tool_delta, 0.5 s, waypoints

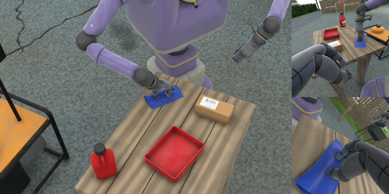R -4 1287 1126, 4 99 -10, 88 1 48, 33, tips 27 15 106, 26 64 107, 7 64 107. L 327 1173 1234, -44 86 26, 50 -1 87, 20, tips 27 -16 106, 26 -52 107, 7 -52 107. Camera 2112, -5 75 66, 100 6 0

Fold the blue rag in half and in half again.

R512507485500500507501t500500500i500500500m500500500 L500500500500500500501t500500500i500499500m500499500
